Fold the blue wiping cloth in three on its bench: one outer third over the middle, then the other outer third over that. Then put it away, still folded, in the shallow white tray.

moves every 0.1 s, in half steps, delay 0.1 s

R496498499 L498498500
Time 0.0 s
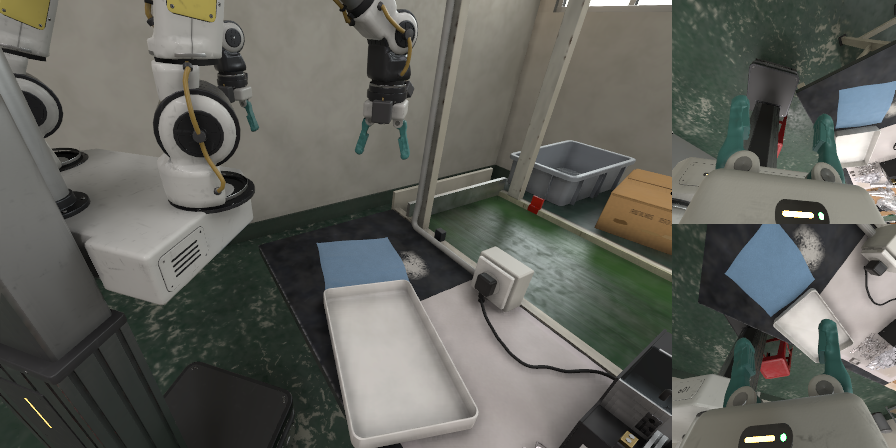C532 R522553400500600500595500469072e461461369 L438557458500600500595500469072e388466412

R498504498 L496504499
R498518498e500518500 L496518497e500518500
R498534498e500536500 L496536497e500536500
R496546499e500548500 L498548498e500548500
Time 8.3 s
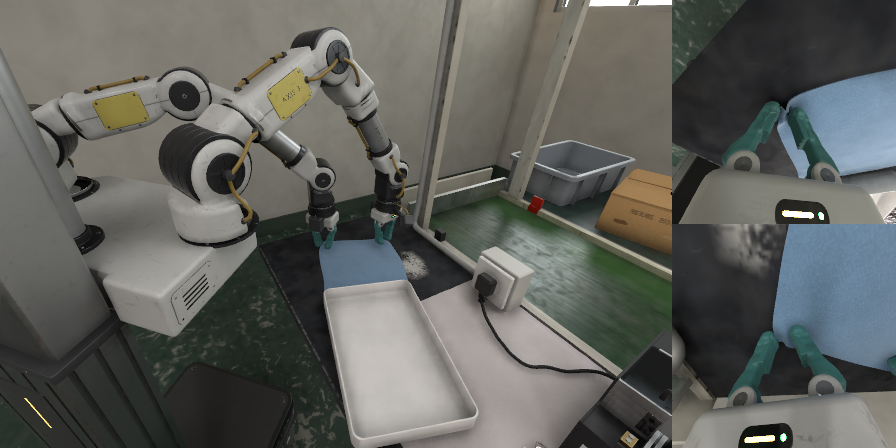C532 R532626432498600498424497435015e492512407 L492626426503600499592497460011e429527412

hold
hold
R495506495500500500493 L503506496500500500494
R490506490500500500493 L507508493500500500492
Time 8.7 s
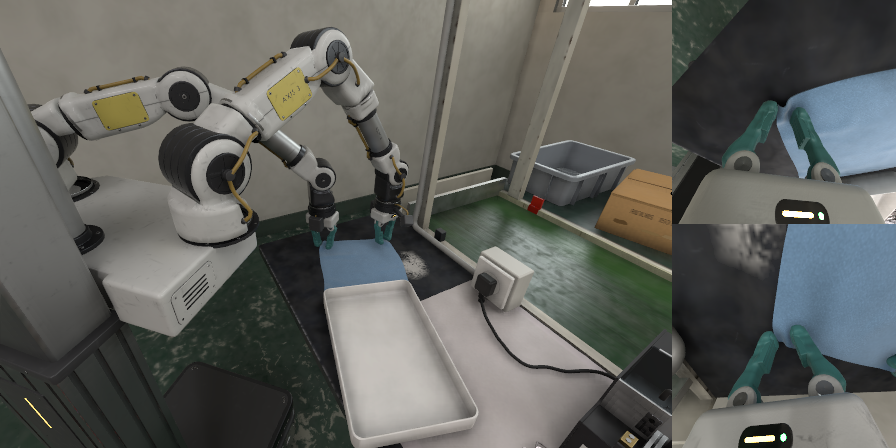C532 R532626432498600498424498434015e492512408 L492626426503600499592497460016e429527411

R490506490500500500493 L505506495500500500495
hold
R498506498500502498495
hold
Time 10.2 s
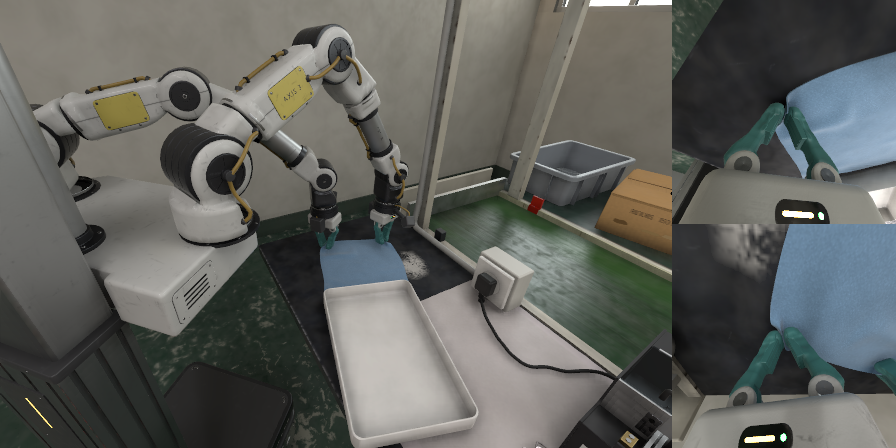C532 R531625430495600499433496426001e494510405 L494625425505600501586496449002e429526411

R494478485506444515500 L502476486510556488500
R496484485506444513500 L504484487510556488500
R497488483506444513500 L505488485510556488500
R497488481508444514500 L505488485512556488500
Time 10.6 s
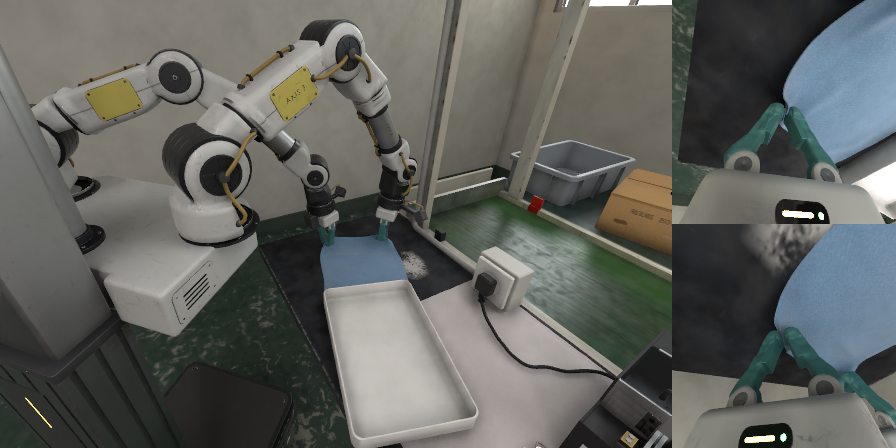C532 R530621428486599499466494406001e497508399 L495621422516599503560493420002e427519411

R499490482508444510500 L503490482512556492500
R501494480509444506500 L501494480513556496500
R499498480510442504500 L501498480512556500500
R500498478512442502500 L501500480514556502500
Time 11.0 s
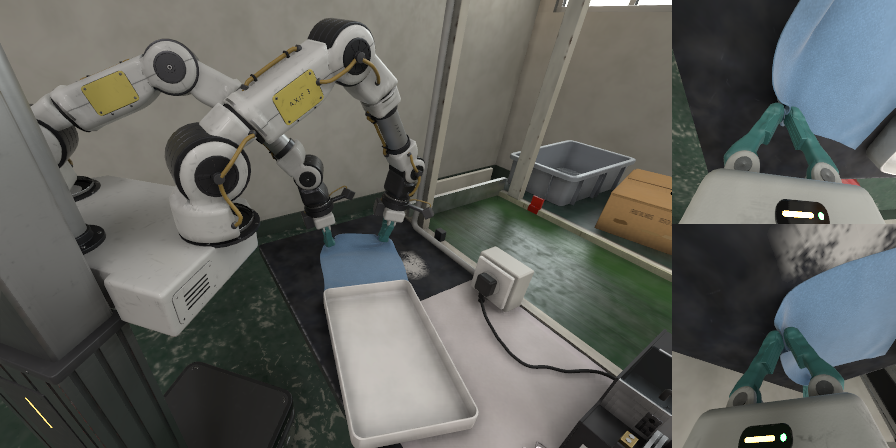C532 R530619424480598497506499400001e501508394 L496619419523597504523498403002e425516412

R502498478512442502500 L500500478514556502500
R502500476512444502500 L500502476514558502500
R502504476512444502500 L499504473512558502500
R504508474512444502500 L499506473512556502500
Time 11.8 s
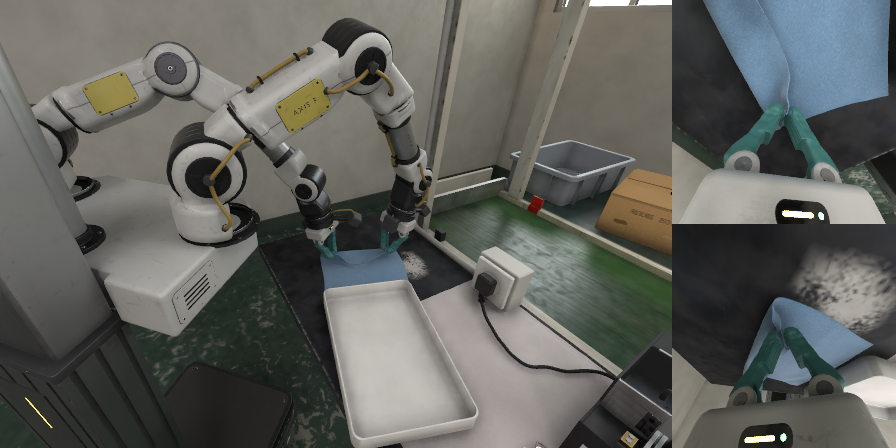C532 R532621414479598497576514437001e506509384 L497621409523597504446516417002e426518411

R502512474504476501500 L500512474506524501500
R500502490500492500500
R498498500
hold
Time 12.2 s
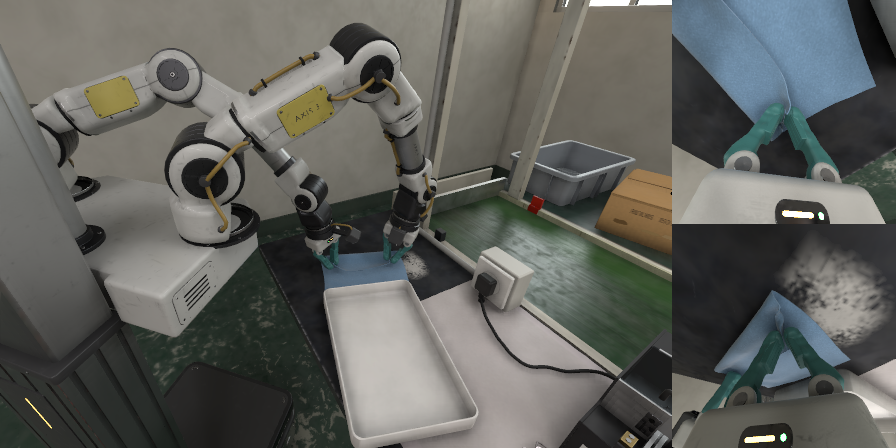C532 R534624409479598497587517454001e508510380 L498624404523597504431519430002e428521410

hold
hold
hold
hold
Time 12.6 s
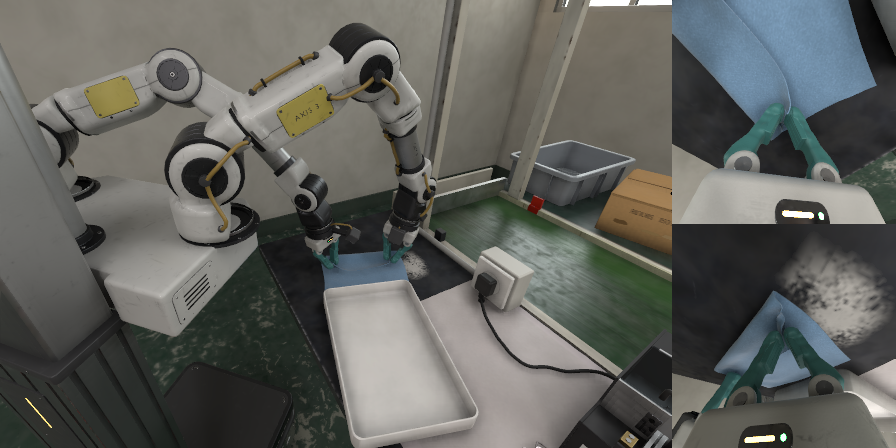C532 R534624409479598497587517454001e508510381 L498624404523597504431519430002e428521410

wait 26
R498498500502498500515 L498498500500500500514
Re504504490
R498498498500500500500
hold
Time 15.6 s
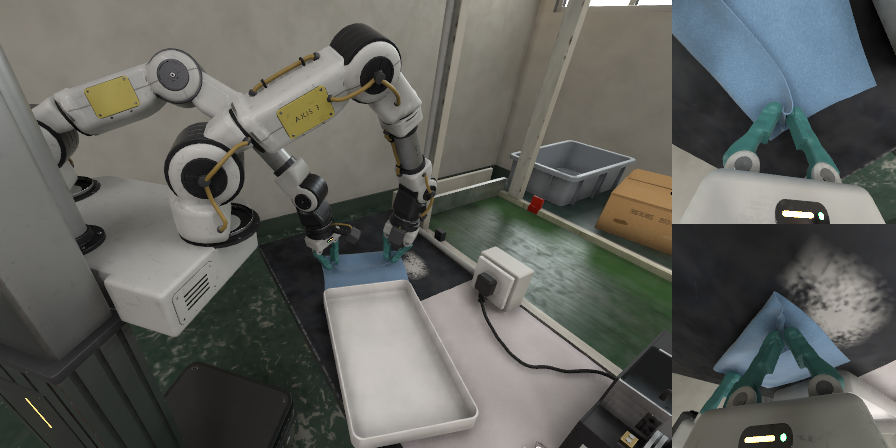C532 R534624410479598497587517454002e508510380 L498624404523597504431519430015e428521410

hold
hold
L496498497
R513494496 L483496491
R530490489 L469492480
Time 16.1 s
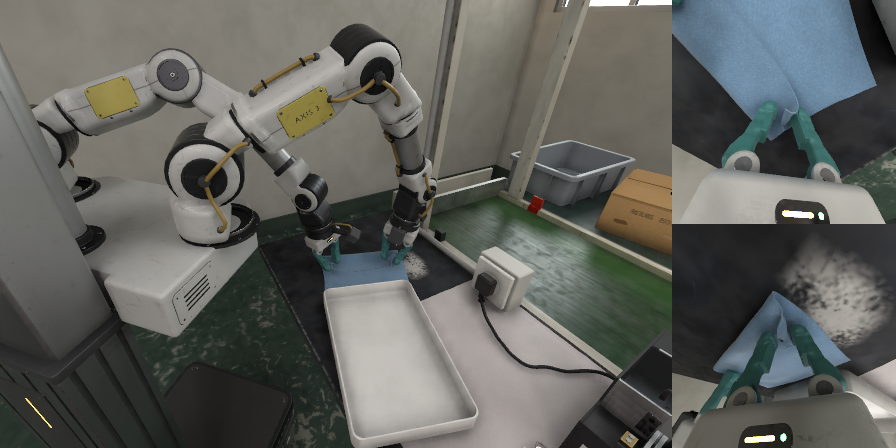C532 R534624409479598497587517454016e508510380 L497624404523597504431519430016e428521410

R532474477501500496500 L471474471498502500500
R522456467501498492500 L482456462495504503500
R509458447505496485500 L497458447490510508500
R501478425506496479500 L510478431484514511500
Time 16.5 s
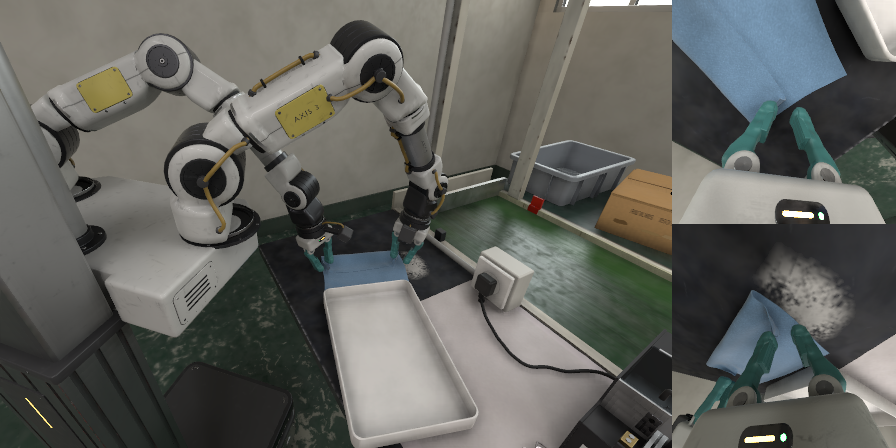C532 R539620405481598497588515454016e508508377 L493619399523597502430518431016e425514408

R497492420506496477500 L516492430482514513500
R497496437505496481500 L514496442484512509500
R497496461 L506496465491508507500
L500498486
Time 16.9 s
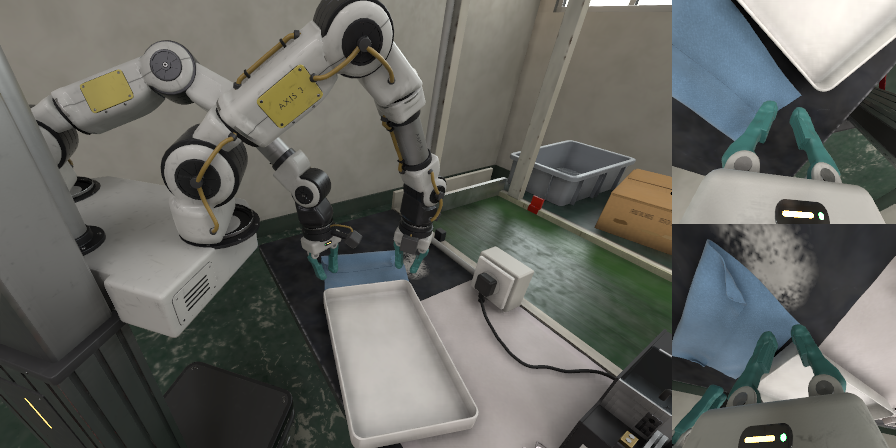C532 R540617391496600501590504457016e503500369 L496616386514598490423505436016e427519409

hold
hold
R498498500500500498500
hold
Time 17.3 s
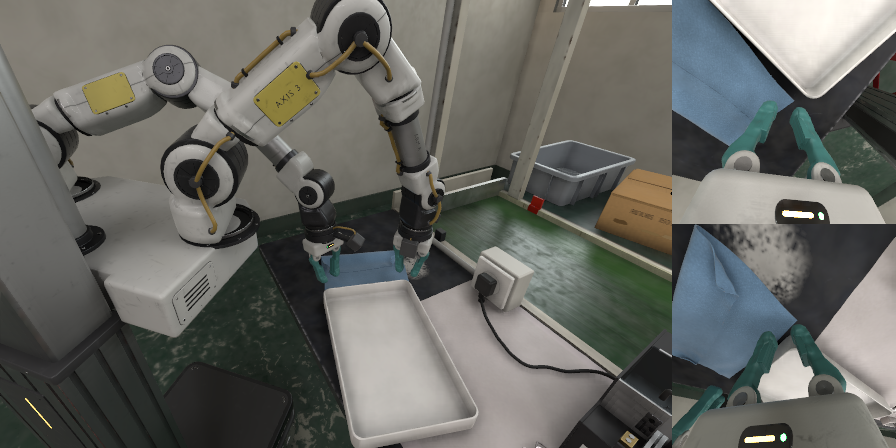C532 R539617390497600502591503458016e503499368 L496616384513598488422503437016e428520409

hold
R496514499500500500513 L498514498500500500514
R498528500 L498528498
R498536498 L498536500
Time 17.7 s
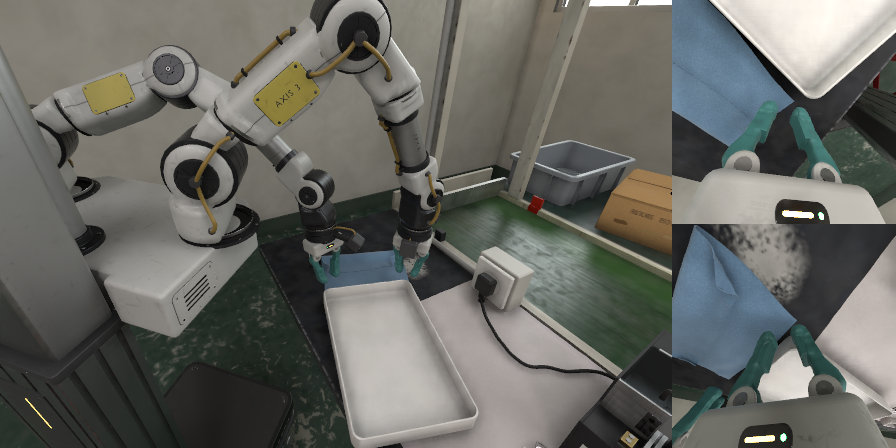C532 R539618389498600502591502458016e503499368 L496617384513598488422503437016e428521409

R498532500498500500500 L498534500
R496526499 L498526500
R498518500 L496518499
R498508500 L498508500
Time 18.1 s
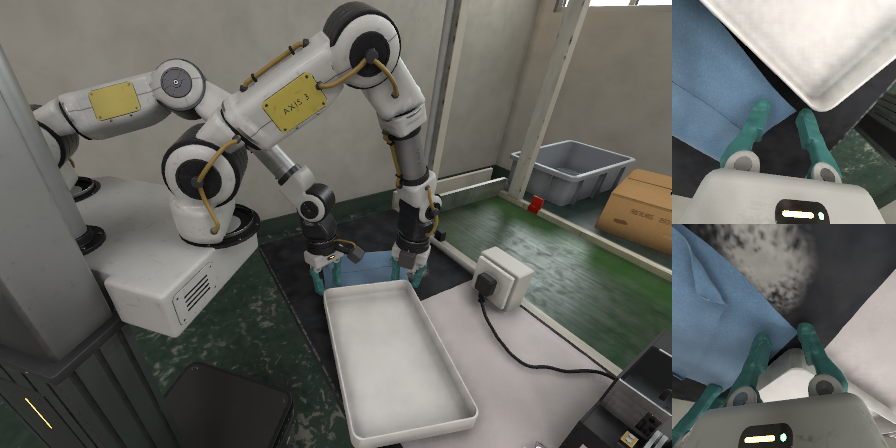C532 R539625389498600501591502458029e506504370 L496624384513598488422502437030e430525408

L498504500
R498504500
hold
hold
R491504503500500500490 L504504503500498500485
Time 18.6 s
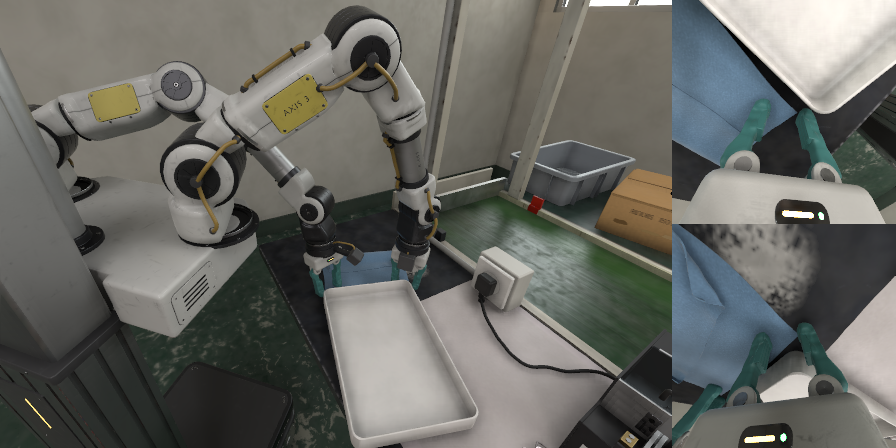C532 R539625389498600501591502458029e507505370 L496625384513598488422503437030e430526408

R487504506500500500490 L507506507
R487504504500500500490 L507506507
R493504503500500500490
R498504500500500500492
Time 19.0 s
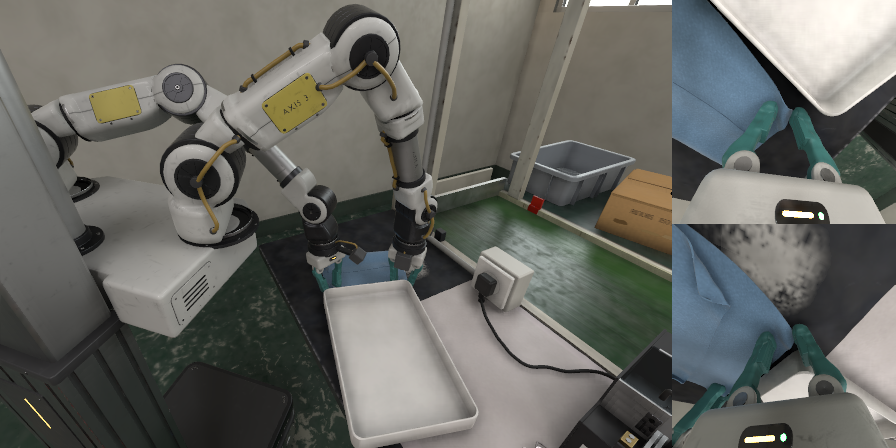C532 R538625390498600501591503458019e507505371 L497625385513598488423503437015e430527408

hold
hold
L498504500
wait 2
R500502500498500498494 L500504500500500500493
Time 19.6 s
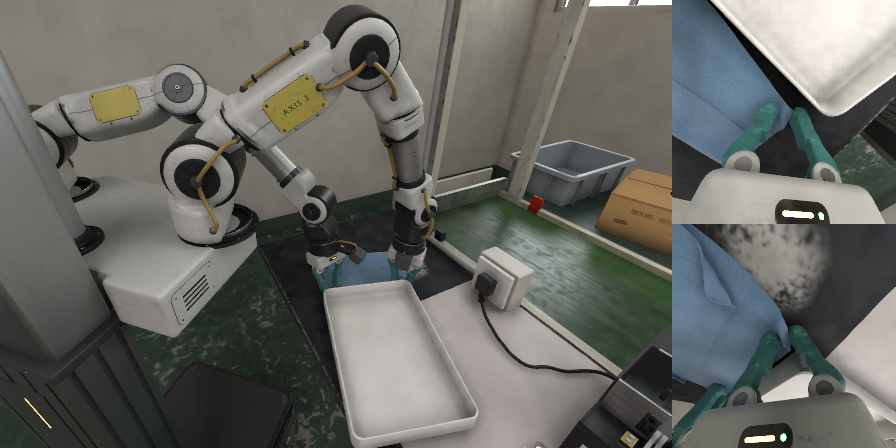C532 R537626390497600502591503458012e507505371 L497625385514598489423503436015e430527408

R493504503498500498494 L503506505500500500493
R489506504500502500494 L507506507500500502493
R489506504 L507508507
R493506503500500500500 L502506502498500500494
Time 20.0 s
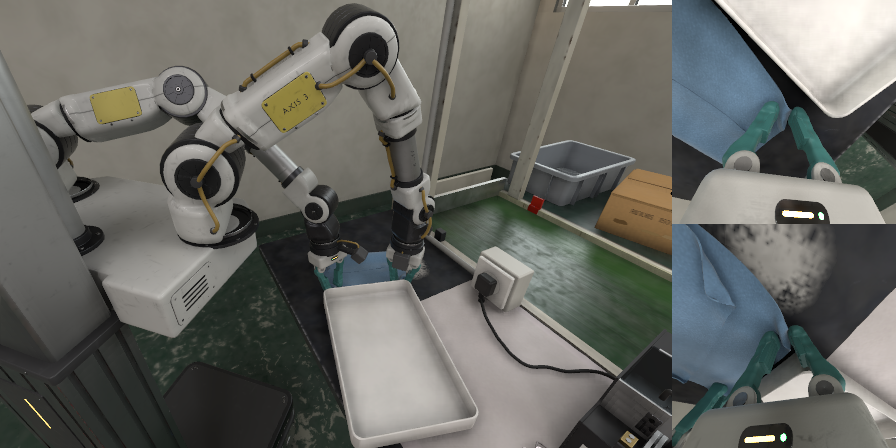C532 R536626391497600501590503457007e506504372 L499626386513598489423503437006e430528408

R498504500498500498495
R498504500500500500500 L498506500
L498504500500500502495
hold
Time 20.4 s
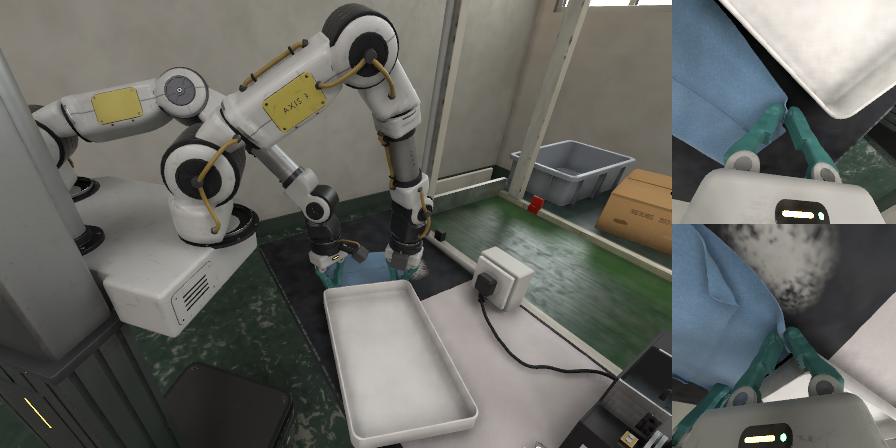C532 R536626391498600501590503457002e506504372 L499626386514598488423503437003e430529409

hold
hold
hold
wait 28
R497494504497516504500 L498494502498484498500
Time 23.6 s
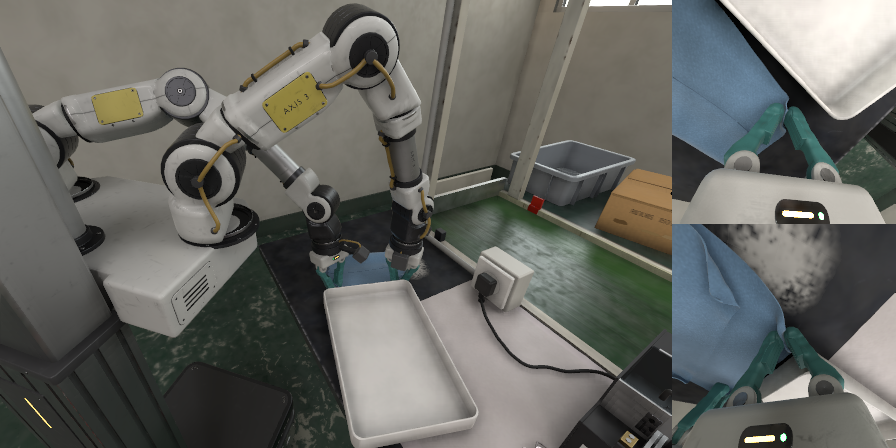C532 R536626391497600501590503457002e506504372 L499626386513598488423503436002e430529409

R495482507495536507500 L499486506497466495500
R492474511492548511500 L500476510495452493500
R490472510492554513500 L500474512493446493500
R492476513490556512500 L500478512493444493500
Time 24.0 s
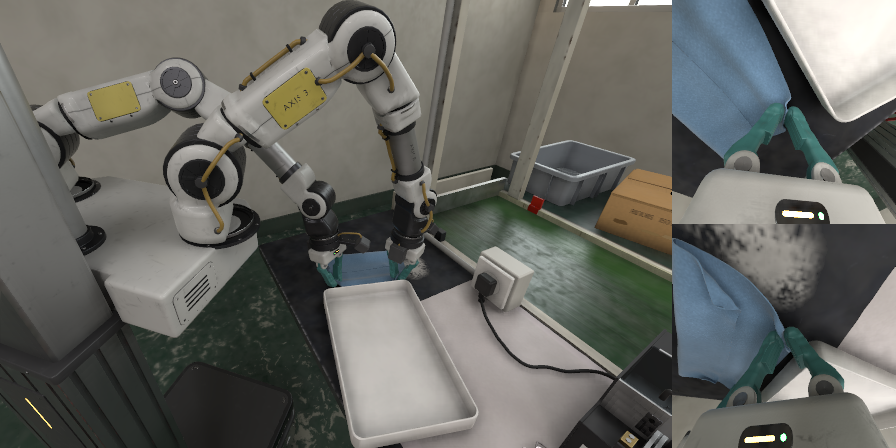C532 R535623392492600499577506436002e505503374 L499623388520597489441503419002e429524408

R493482515490556510500 L500484514493444495500
R493488515490556510500e502504514 L501486516491442494500
R493490515490556510500 L501488516491442494500
R493492517491558507500 L499492516492442497500
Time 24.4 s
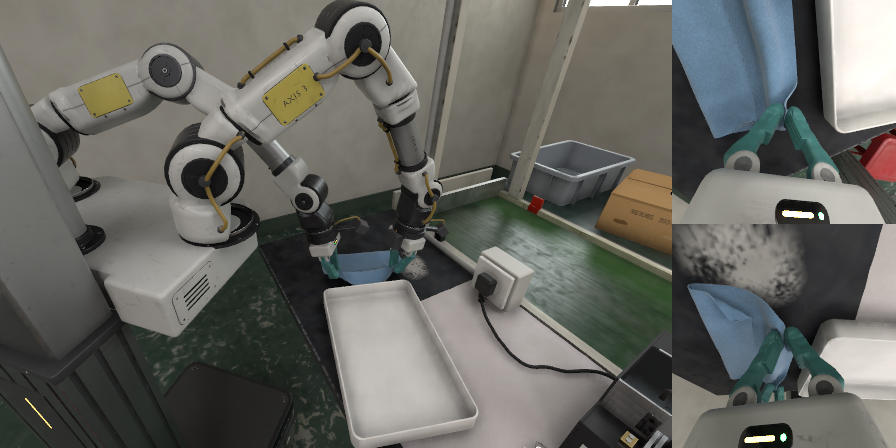C532 R534619395483598497545505411002e504502378 L500620391527596493478499403002e428518405

R493494517489558502500 L497494518492444499500
R495496519490556500500 L495496519489444502500
R496498522488556500500 L494496521489444504500
R496500522488558498500 L495498519489444506500
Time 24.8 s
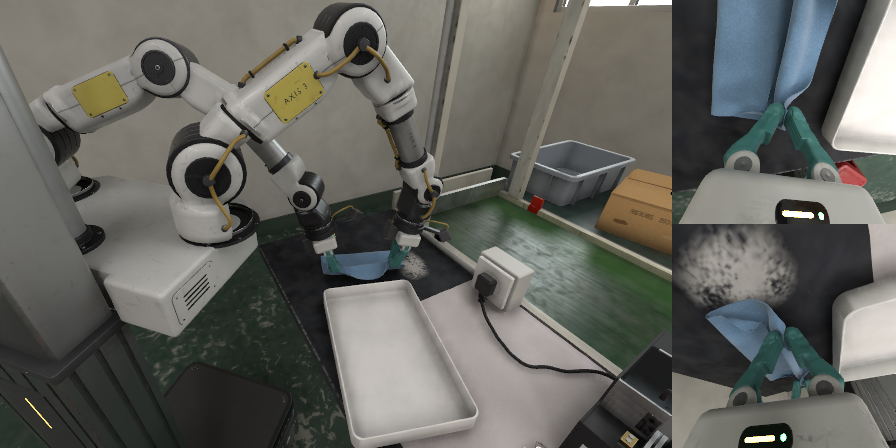C532 R533619399480598497506498400002e503503382 L500619395529596498517492402002e427515402

R496502522488558498500 L494502521489444504500
R496502524488558498500 L494504523489444502500
R498504526488556498500 L492506525489444502500
R498506526489556496500 L491506527487444502500
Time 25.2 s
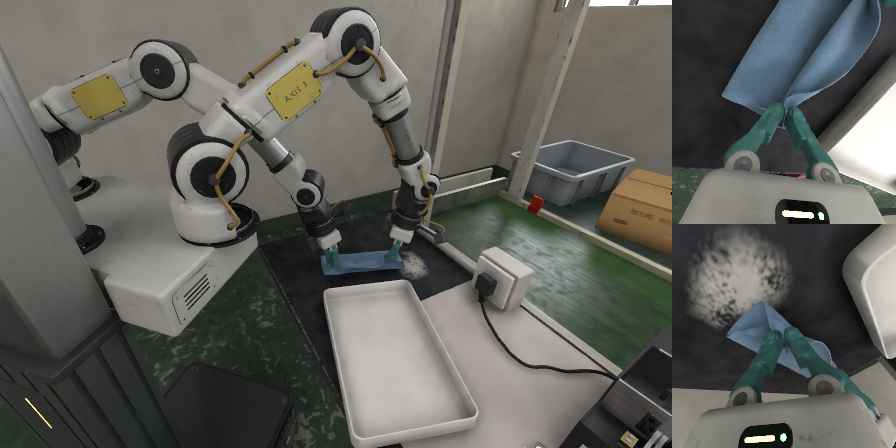C532 R533619404479598497466490407002e501504388 L499620400526597501554486417002e428515399

R497508530489556496500 L491508527487446502500
R496514536490552498500 L492514533489450502500
R496518536492542499500 L492516535492458501500
R498512524494526499500 L494512525496474499500
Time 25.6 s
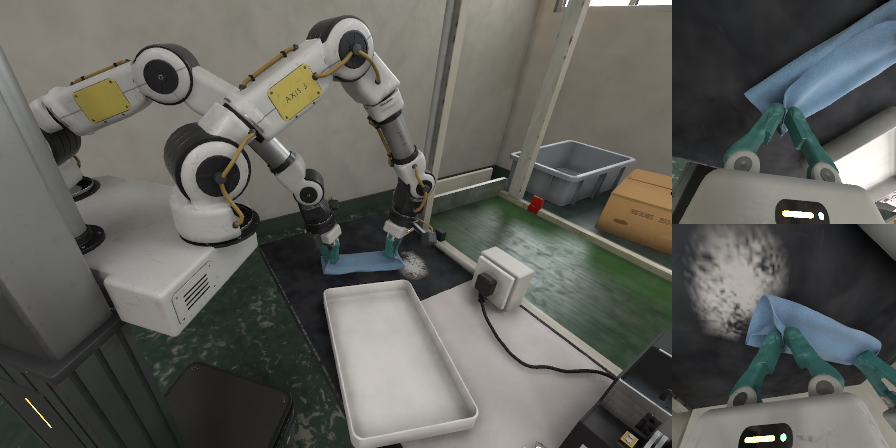C532 R533622411479598497434484427002e500507395 L498622406524597502581481444002e428517399

R498502510
hold
hold
hold
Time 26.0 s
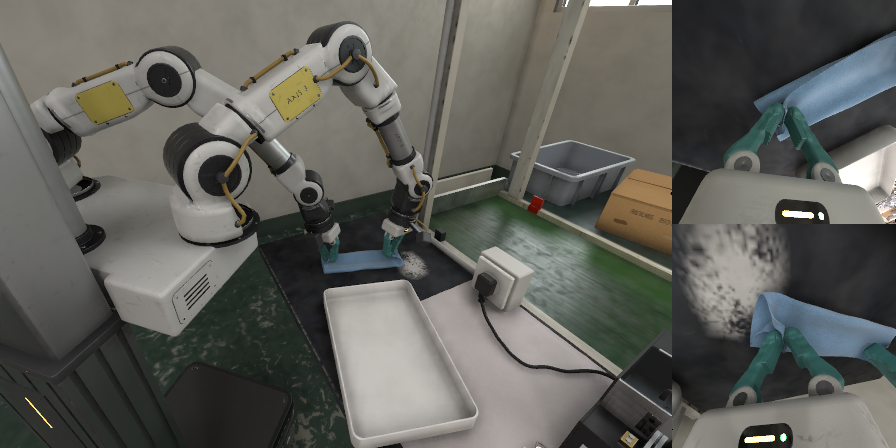C532 R533623413479598497429483432002e499509398 L497623408524597503585480451002e429518400

hold
hold
hold
hold
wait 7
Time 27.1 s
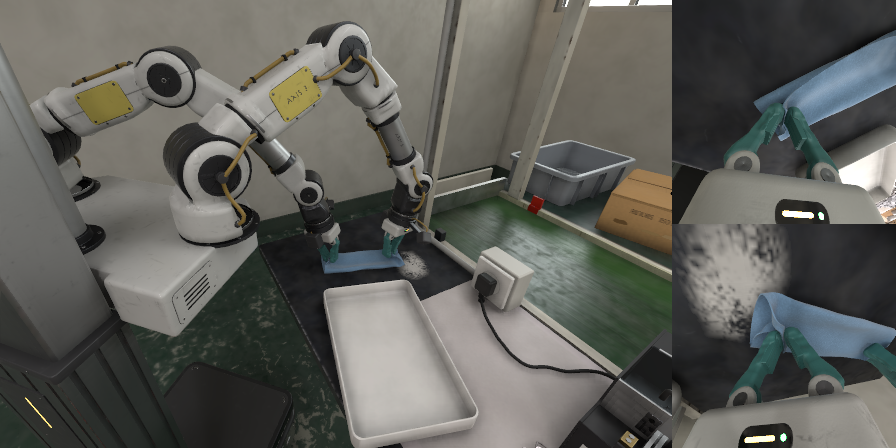C532 R533623413479598497429483432002e499509398 L497623408524597503585480450002e429518400

hold
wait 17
R498498500500500500514 L496498499500500500514
hold
hold
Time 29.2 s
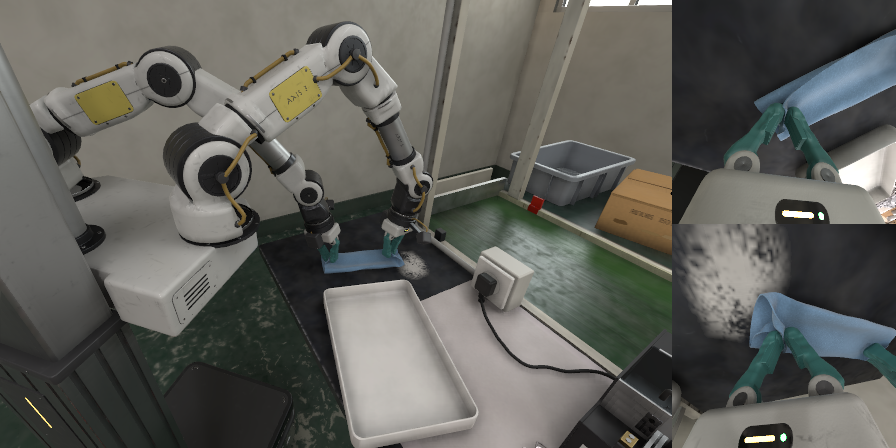C532 R533623413479598497429483432002e499509398 L497623408524597503585481450002e429518400

hold
hold
hold
R500498500 L496498499
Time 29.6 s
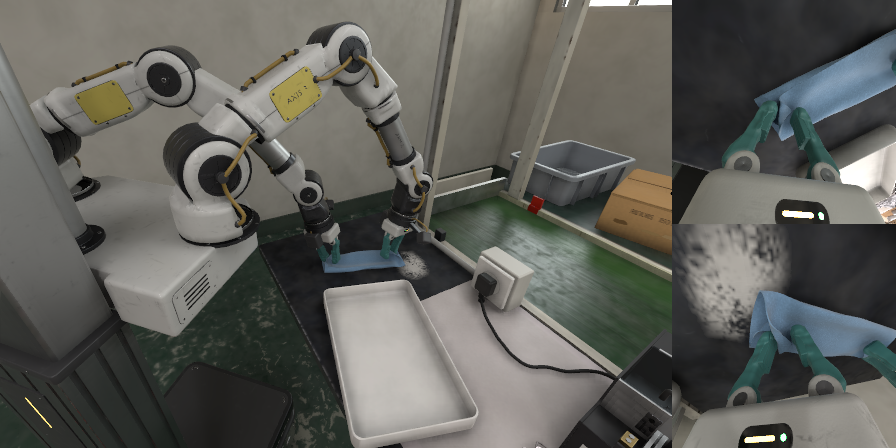C532 R533623413479598496429482432016e499509398 L497623408524597503585481450016e429518400

R515492509 L479494504
R531486518 L462486510
R530470515500506498500 L464470510500492502500
R515458505501514496500 L479458503497486504500
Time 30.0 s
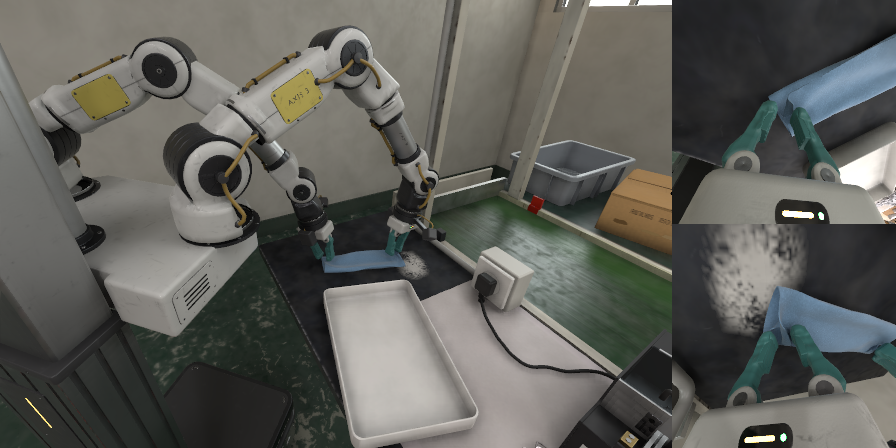C532 R537622416479598496428482432016e500510398 L492622410524597503585480451016e427514401

R503464494499524492500 L493464493495476507500
R496482489497530491500 L500482490494470509500
R494494489497534491500 L504494490494464511500
R496496489498534489500 L506498489494464511500
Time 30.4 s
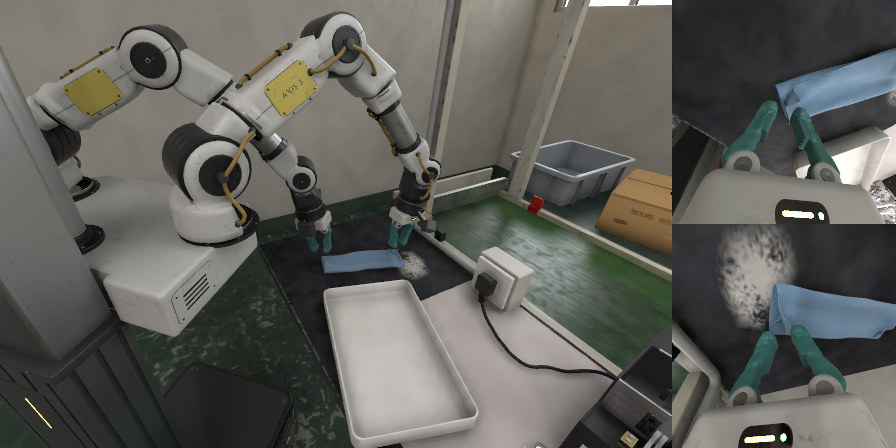C532 R538616415484599499417486446016e497506397 L491616409519598503593483467016e425510399

R496496489498534489500 L504496489494464511500
R494496489498532489500 L504496489494466509500
R494496489497534491500 L504496489494466509500
R494496487497532491500 L504496490494466509500
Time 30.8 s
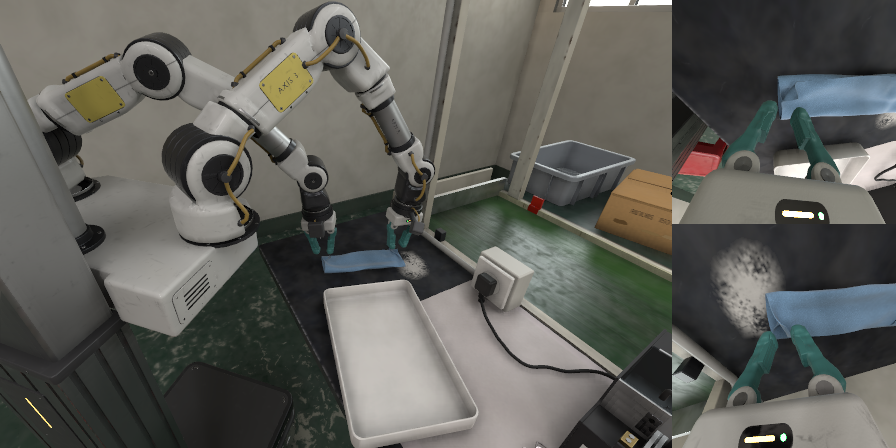C532 R537616413491600501406491467016e495503398 L493616407510599502599490492016e427513395

R494496489497528491500 L503496492495470507500
R495496491497522493500 L501498492497476506500
R497498495499514496500 L501496494497486504500
R496498497 L498498498
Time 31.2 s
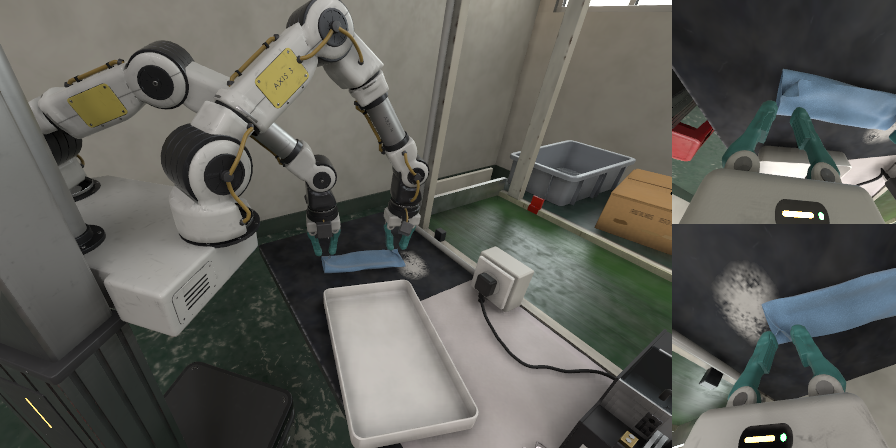C532 R537616411496600500401496486016e492501399 L494616405505600501599495512016e429516394

hold
hold
hold
R506512503500496502516 L500512498502498500516
R513526506498494502500 L505526497502496500500
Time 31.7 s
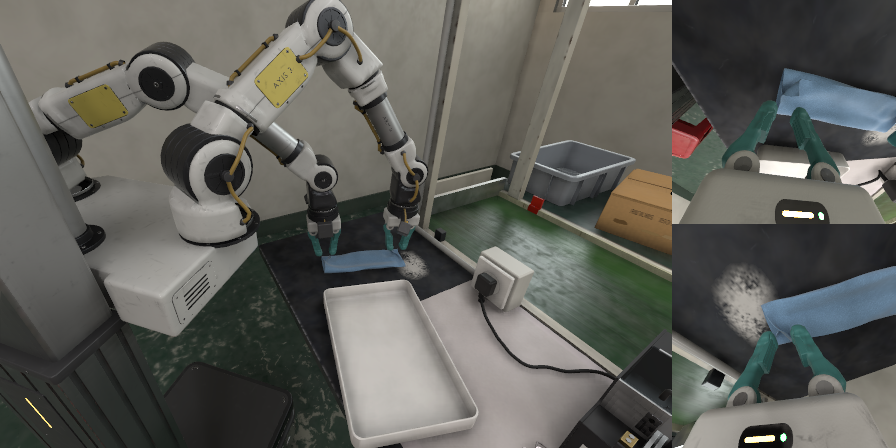C532 R536616411496600500401496487016e492501399 L494616405504600500599496513016e429517394

R513536506 L505536497
R508536503 L502536498500498498500
R500530500e519522497 L498530500
R498522500 L498522500
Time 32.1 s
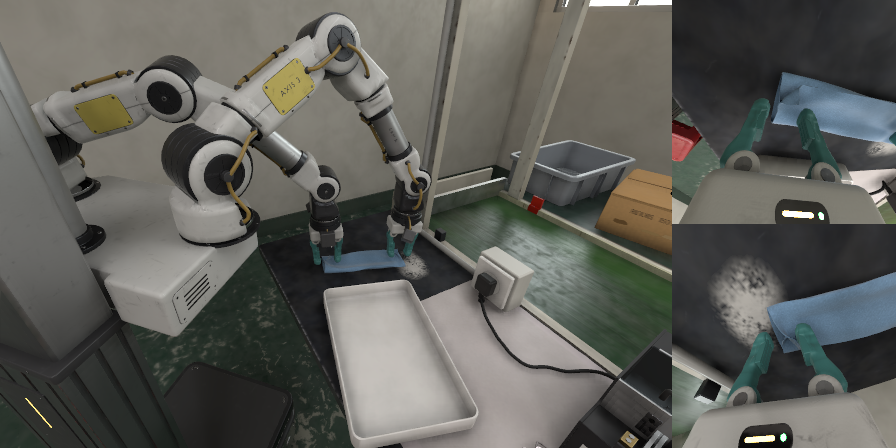C532 R539622412495600499401495484032e495508401 L495622405504600501599496515032e431522394

R498510500
L498502498
hold
L498500500
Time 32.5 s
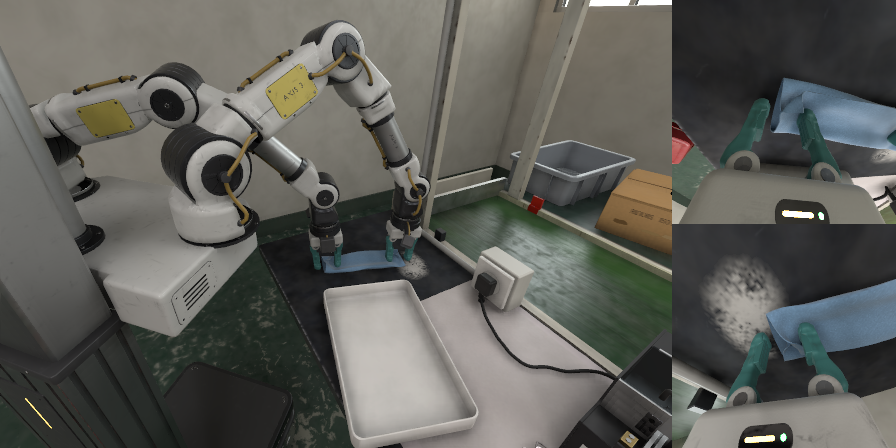C532 R539625412495600499401495484032e497509401 L495625405505600501599495515032e431524394

hold
L498502500
hold
hold
L498504500
hold
R498504500
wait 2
R492504499500498498484 L504506501500500502484
R486504498 L510506502
R486504498500500500500 L508506501
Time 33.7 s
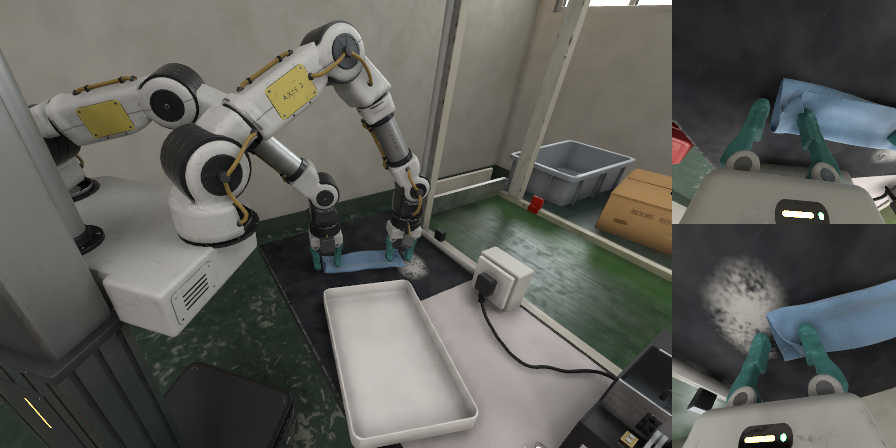C532 R539625412495600499401495484031e497509401 L495625405505600501599495515032e432525394

hold
hold
hold
hold
